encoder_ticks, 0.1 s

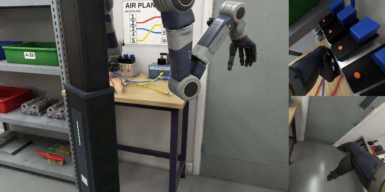R joints 9 16 10 126 9 -105 -14, 414 -269 1071, 0 0 -100, 100 0 0, 96, tips 15 -12 123, 21 106 124, 4 106 125, -13 107 122, -28 104 102. L joints 43 45 9 41 -26 -71 76, 436 645 878, 25 -15 -96, 44 -86 25, 2, tips 15 -35 105, 18 -59 108, 7 -45 63, -10 -43 56, -22 -42 51. Torso joints 707. Base. Camera -486 -710 1276, 62 70 -34, 75 -67 -1
2150,2225,2161,3476,2152,848,1887,96,15,-12,123,21,106,124,4,106,125,-13,107,122,-28,104,102,2539,2564,2149,2510,1755,1240,2910,2,15,-35,105,18,-59,108,7,-45,63,-10,-43,56,-22,-42,51,707,0,0,2048

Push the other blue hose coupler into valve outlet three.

2147,2228,2158,3473,2148,849,1890,96,15,-12,123,21,106,124,4,106,125,-13,107,122,-28,104,102,2539,2585,2145,2479,1753,1257,2915,0,21,-56,92,24,-36,92,7,-45,63,-10,-44,56,-22,-42,51,707,0,0,2048
